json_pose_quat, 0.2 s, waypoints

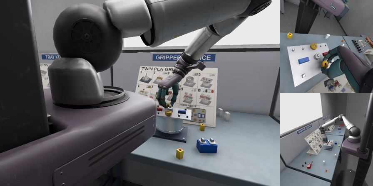R 467 35 114, 0 0 -100, -86 52 0, 19, tips 15 30 124, 23 64 125, 5 63 125, -10 41 58, -21 41 53. Base. Camera -107 -240 311, 78 58 -23, 60 -80 1
{"arm": {"position": [0.467, 0.035, 0.114], "rotation": [0.000, -0.491, 0.871, -0.001], "gripper": 0.019, "thumb": [0.015, 0.030, 0.124], "index": [0.023, 0.064, 0.125], "middle": [0.005, 0.063, 0.125], "ring": [-0.010, 0.041, 0.058], "little": [-0.021, 0.041, 0.053]}, "base": [0.000, 0.000, 0.000]}

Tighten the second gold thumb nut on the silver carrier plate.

{"arm": {"rotation": [-0.001, -0.277, 0.961, -0.001], "gripper": 0.004, "thumb": [0.017, 0.050, 0.117], "index": [0.022, 0.055, 0.122], "middle": [0.005, 0.054, 0.122], "ring": [-0.010, 0.041, 0.057]}}
